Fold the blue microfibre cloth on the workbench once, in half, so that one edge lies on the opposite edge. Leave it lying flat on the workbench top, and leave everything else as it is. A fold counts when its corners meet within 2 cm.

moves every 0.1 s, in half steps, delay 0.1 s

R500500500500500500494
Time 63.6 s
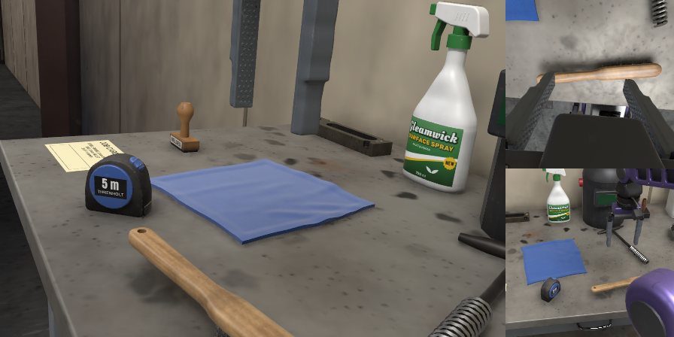C518 R506521347500600499551499414080e453440279

R502500513
R503502533502498498487
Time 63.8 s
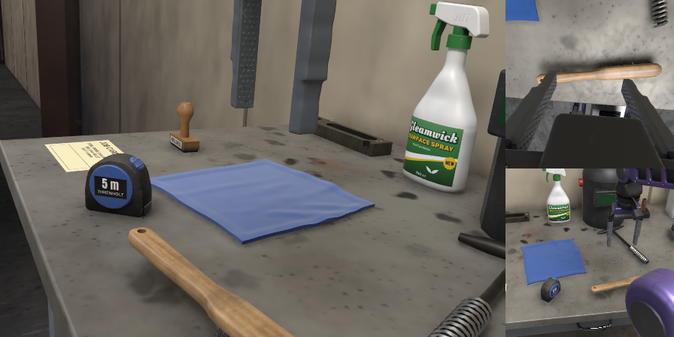C518 R506521347500600500551499414074e453440279

R503508558503494496500
R504512580503492495488
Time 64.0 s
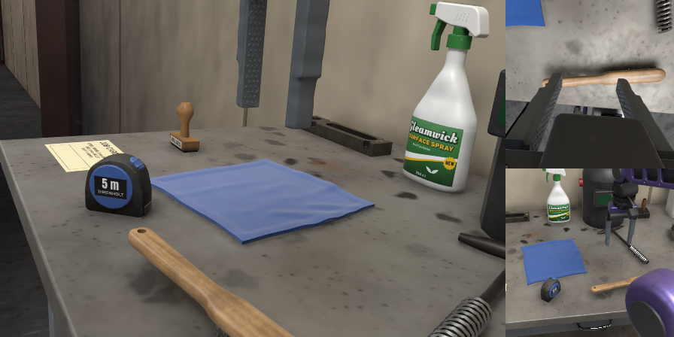C518 R507521352501600500552500415063e455441281

R504522593505492495500
R502534592505492495489
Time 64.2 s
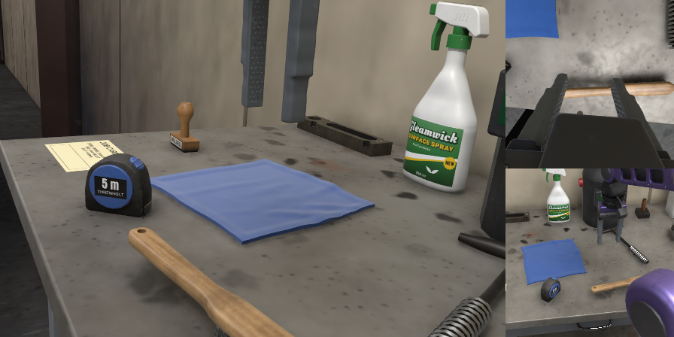C518 R507523361503600501555499416051e458443286

R502548582506492493500
R504564570506492493488
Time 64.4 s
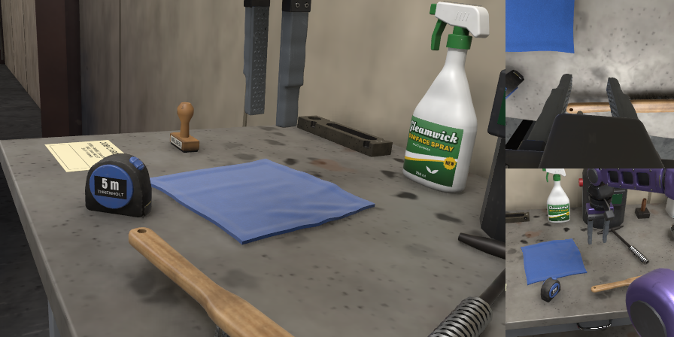C518 R507527371505600503558500418040e462446292

R505574556506492493500
R507584544505492495495
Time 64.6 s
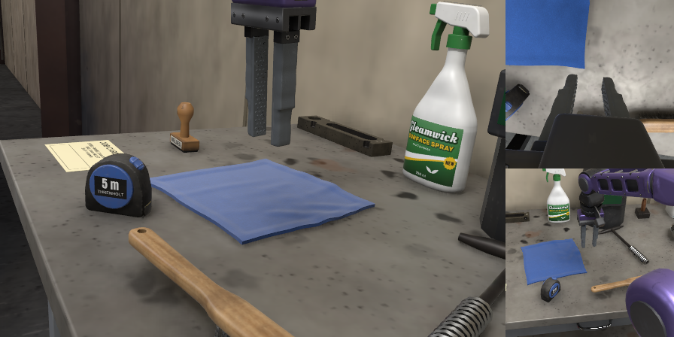C518 R508535379508600505560500420028e464450298

R509576528505492495500
R507560516505494495500
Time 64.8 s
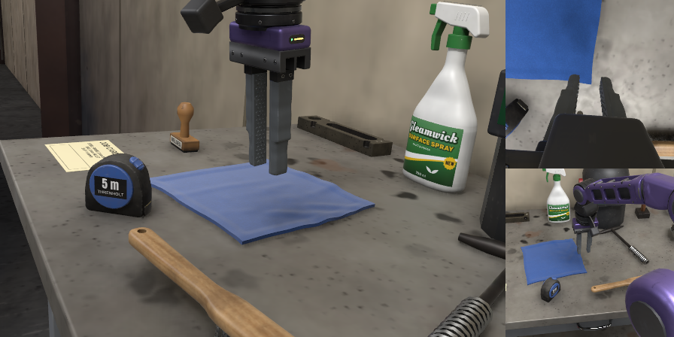C518 R509544383509599507563500422023e466453302

R503534507
R502516500
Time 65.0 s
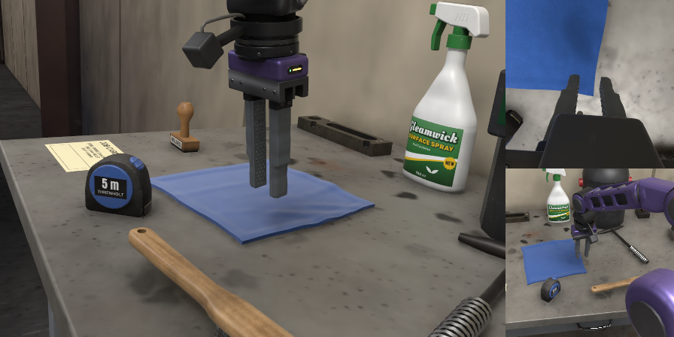C518 R509550384511599508564500423023e468455304

hold
hold
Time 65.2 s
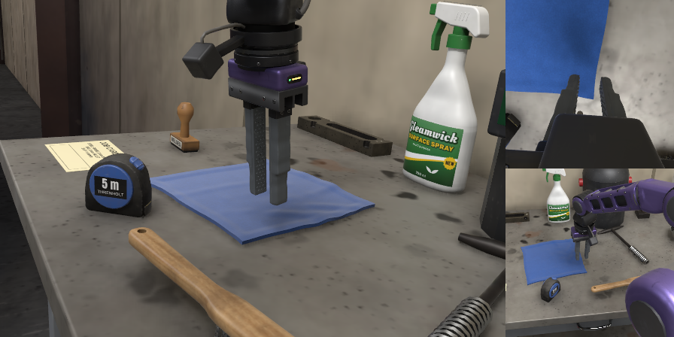C518 R509551384511599509564500423023e468455305

hold
R502508500
R502522502
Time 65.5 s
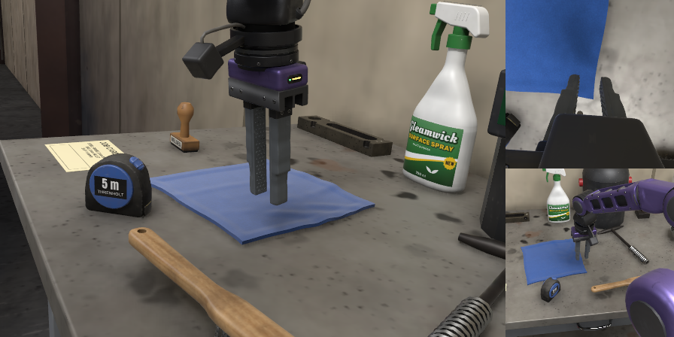C518 R509551384511599509564500423023e468455305

R503532505
R501534504
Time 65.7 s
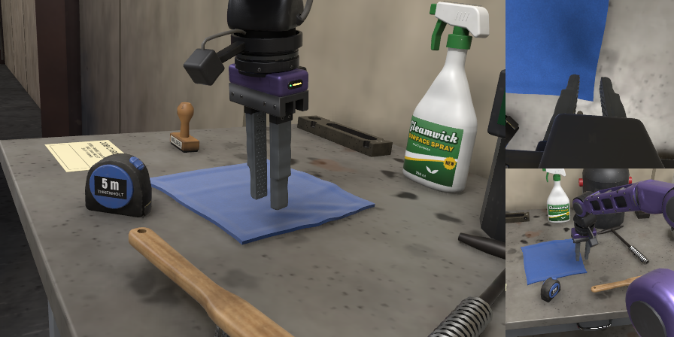C518 R510553384511599509564500423023e469456306

R502530500
R500522500
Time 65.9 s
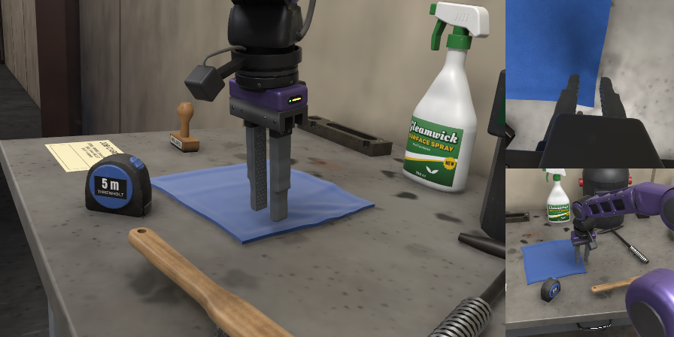C518 R510557385511599509564500423023e469457307

R500516500
R500512502
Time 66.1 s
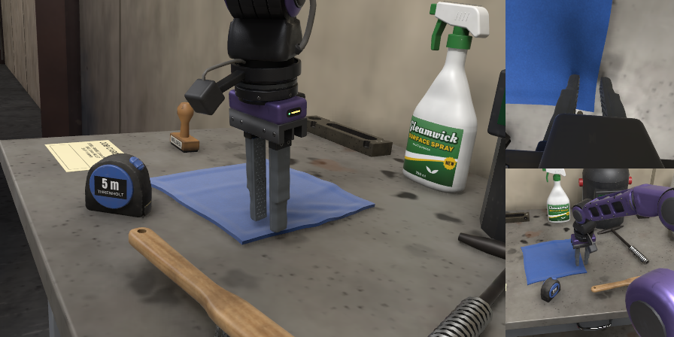C518 R510559385511599509564500423023e470458308

R500508500
R500506500
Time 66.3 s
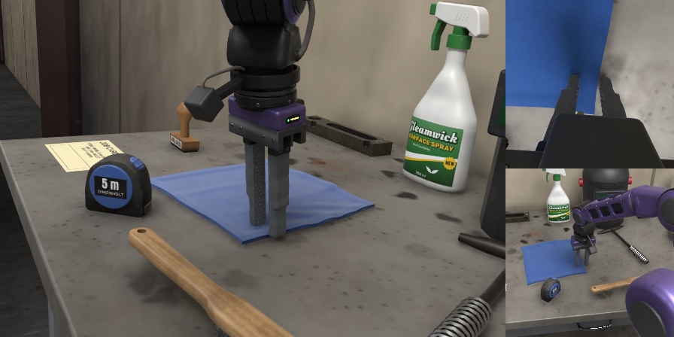C518 R510561385511599509564500423023e470458308

hold
R500506500
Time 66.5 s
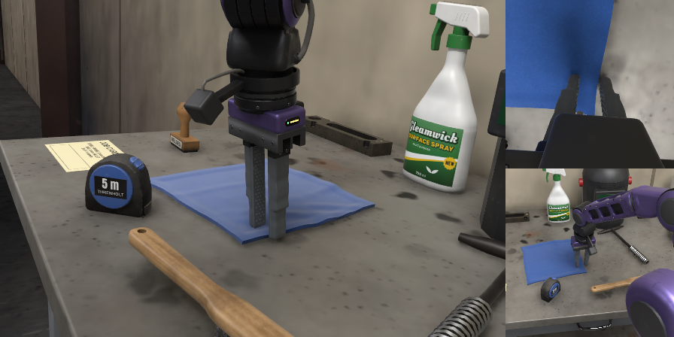C518 R510561385511599509564500423023e470459308

hold
R500506500500500500492
hold
R500506500498500500495
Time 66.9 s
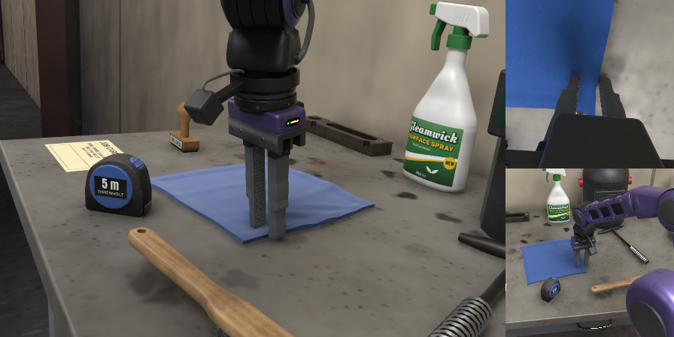C518 R510561385511599509564500423017e470459308

R498506500
R498506502
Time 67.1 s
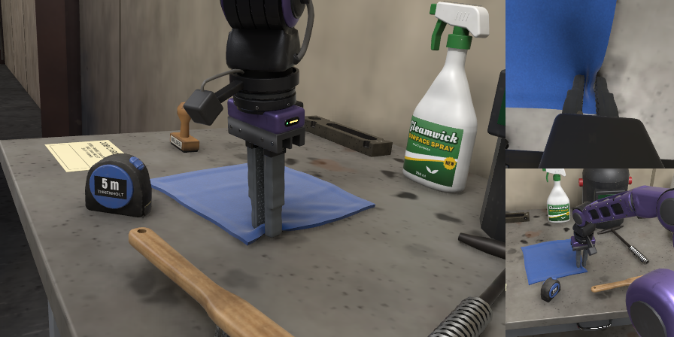C518 R510561385511599509564500423012e470459308

R498508502500500500497
R495506503500500500494
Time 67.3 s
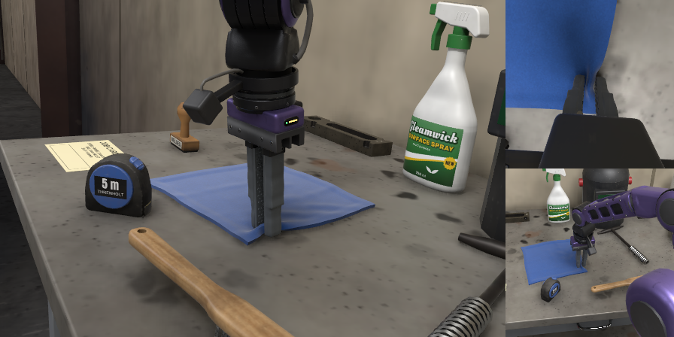C518 R510561386511599509564500423011e470459309

hold
R497506504498500500495
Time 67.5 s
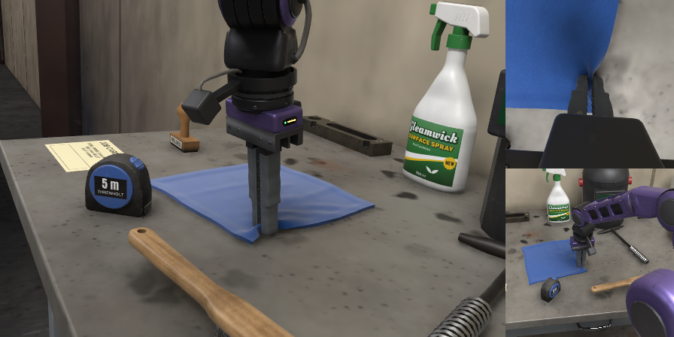C518 R509561386511599510564500423004e470459309

R495508503
R495506503
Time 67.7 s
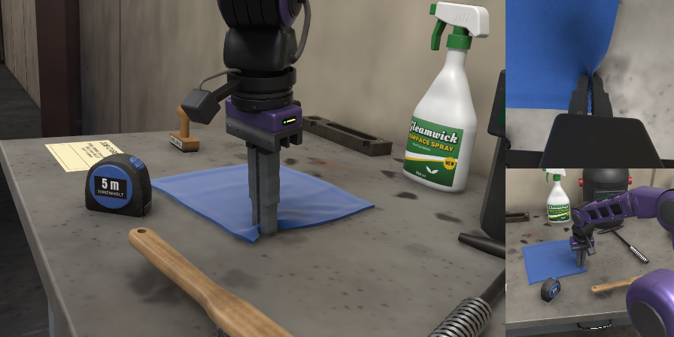C518 R509561386511599509564500423004e470459309

R495506503
hold
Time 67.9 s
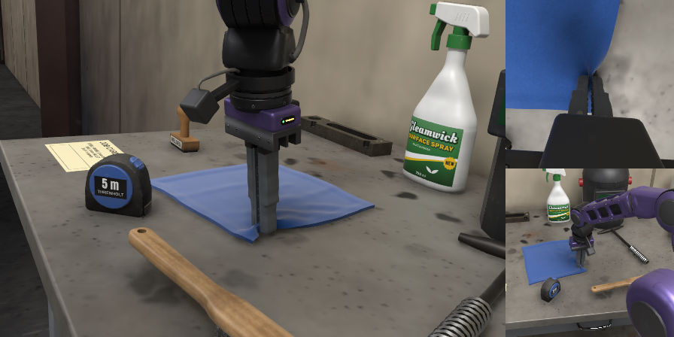C518 R509561386511599509564500423004e470459309

hold
R498504502
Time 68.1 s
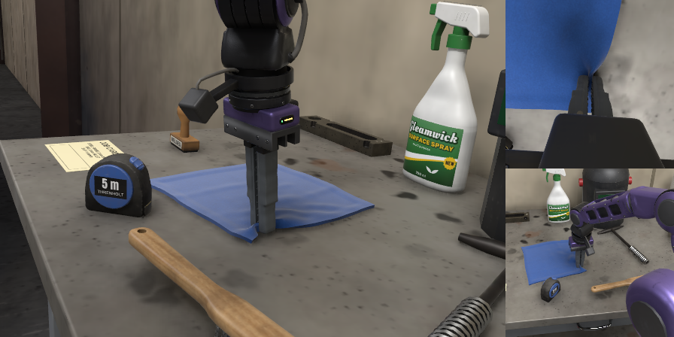C518 R509561387511599509564500423004e470459309

R497494504
R496480509
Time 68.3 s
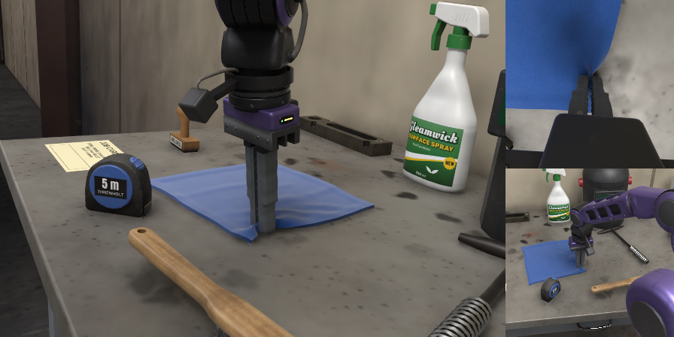C518 R509561387511599509564500423004e470459309

R496466520
R494460527
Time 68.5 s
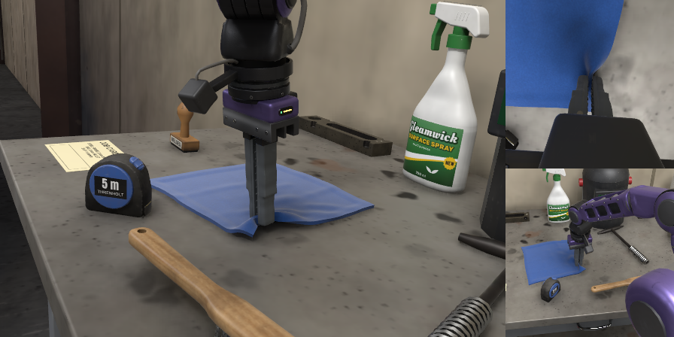C518 R508558388511599509564500423004e469459309

R491464533
R490468537
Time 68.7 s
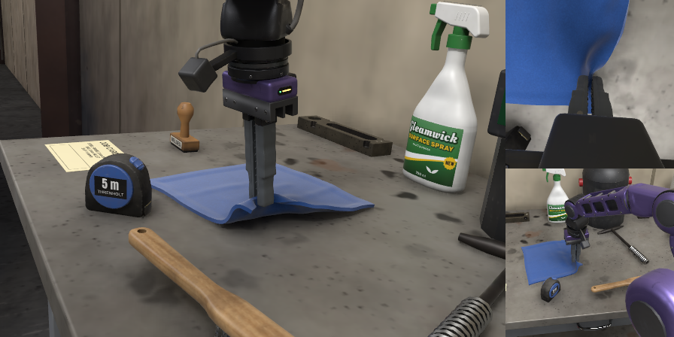C518 R508554391511599509564500423004e469459310

R490472541
R489476543
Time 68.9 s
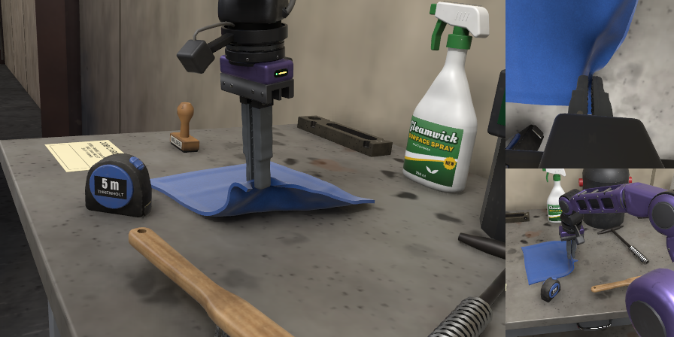C518 R507550396511599509564499423004e468460312

R487482544
R487490542
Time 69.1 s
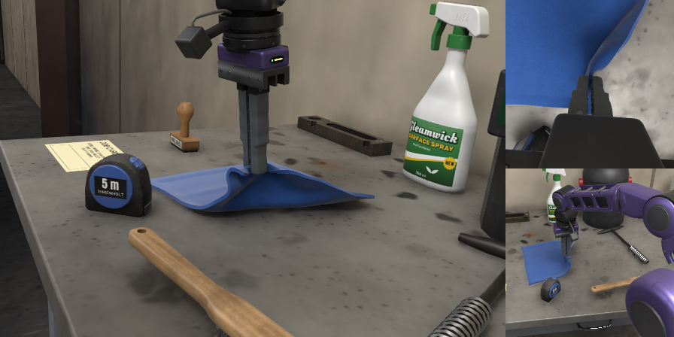C518 R505547401511599509564499423004e468462315

R486498540
R483502535
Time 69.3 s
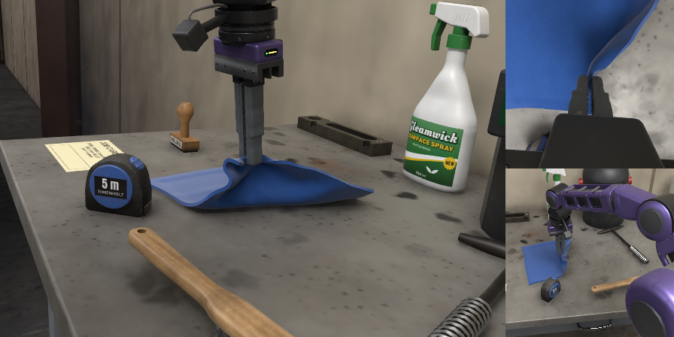C518 R504547405511599508564499423004e467465318

R479506534
R475508534502500500500
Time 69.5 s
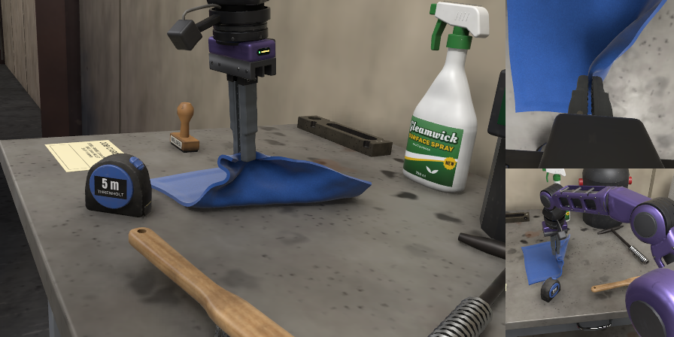C518 R502547409511599509564499423004e467468321

R460514537
R445516540
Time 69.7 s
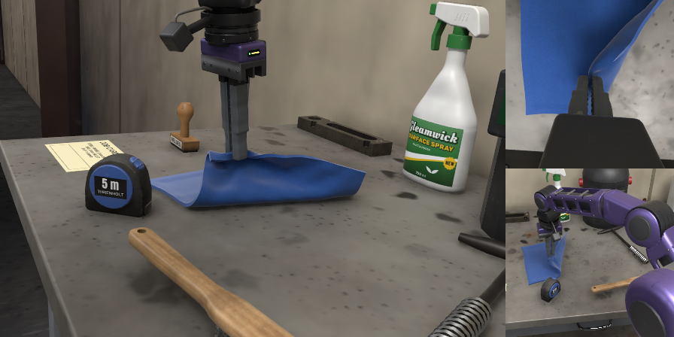C518 R498548413511599509564500423004e466470324

R433520539
R428522532
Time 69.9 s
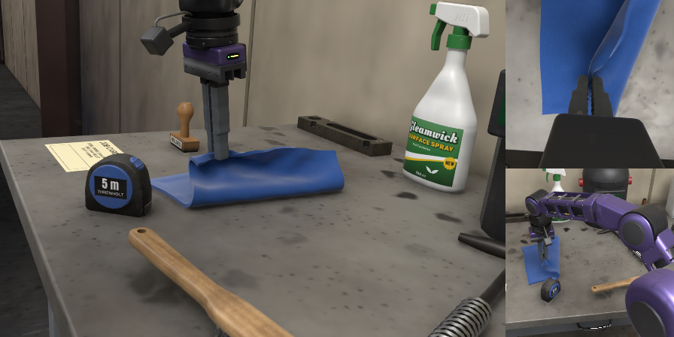C518 R492550418511599509564500423004e464472327

R435522517
R452518506
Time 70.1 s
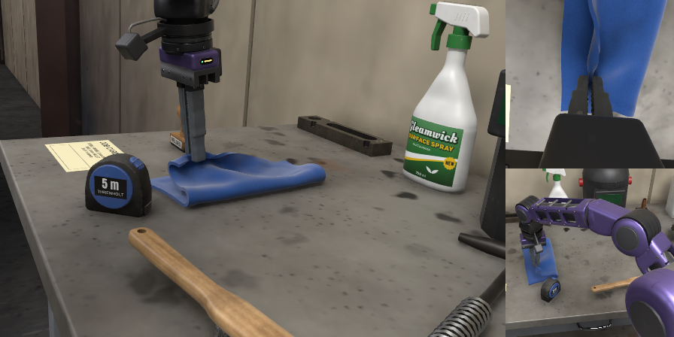C518 R484553421511599509564500423004e460474330

R475508501
R492502500500500502500
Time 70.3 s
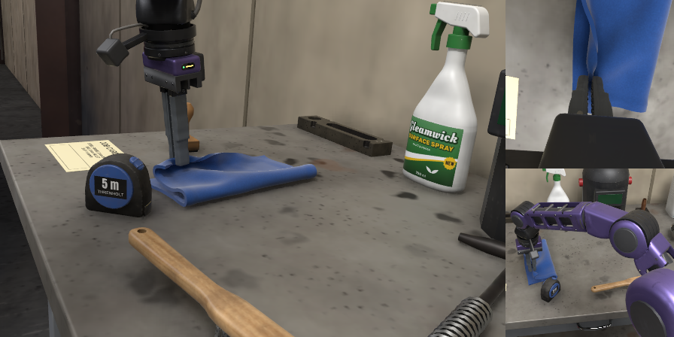C518 R479554421511599509564500423004e458474330

hold
hold
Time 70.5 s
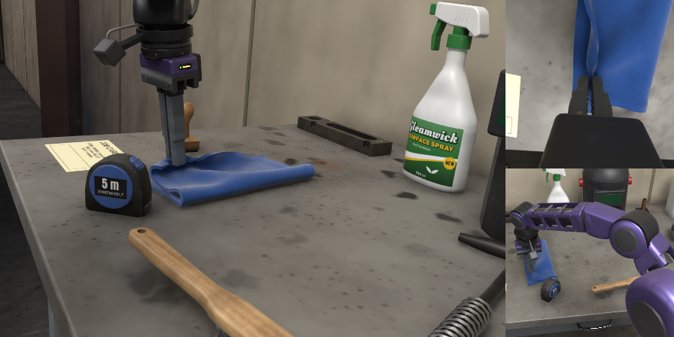C518 R479554421511599509564500423004e457474330

hold
hold
R500500500500500500514
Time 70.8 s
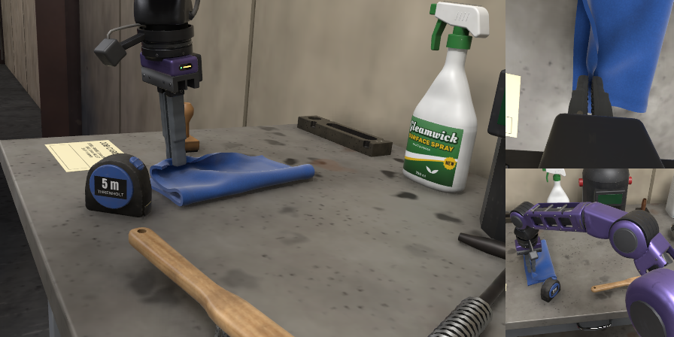C518 R479554421510599509564500423004e457474330

hold
hold
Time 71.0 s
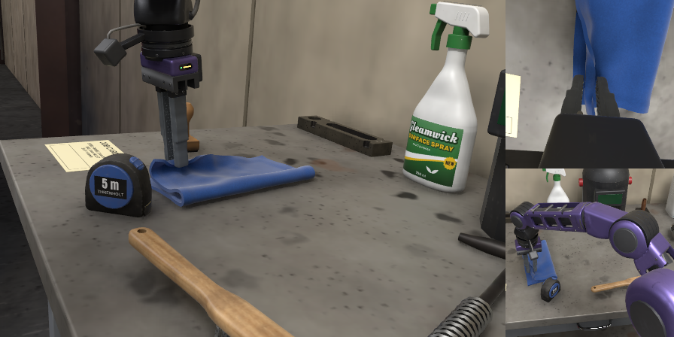C518 R479554421510599509564500423017e457474330

hold
R500500500500500500515
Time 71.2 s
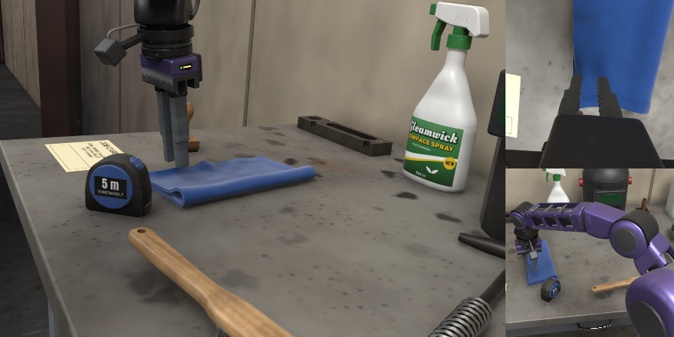C518 R479554421510599509564500423018e457474330

R500496500
R500490500500500500511
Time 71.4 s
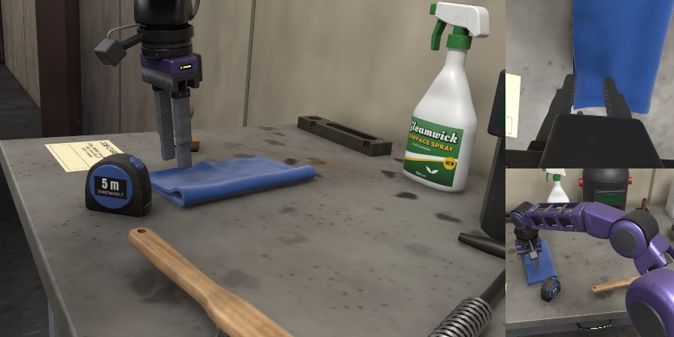C518 R479554421510599509564500423033e457474330

R498478498
R496468497500500500512
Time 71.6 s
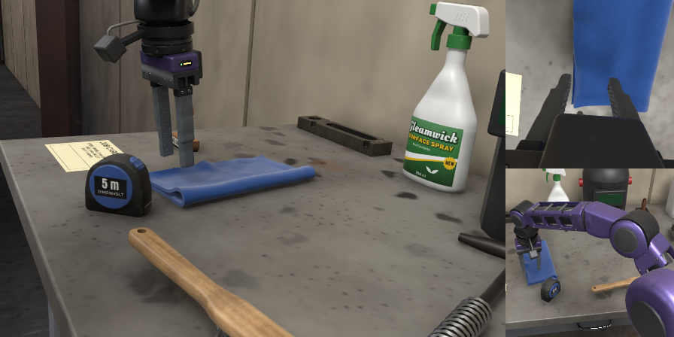C518 R479553421510599509564500423042e457474330

R491454494
R488442489498500500513
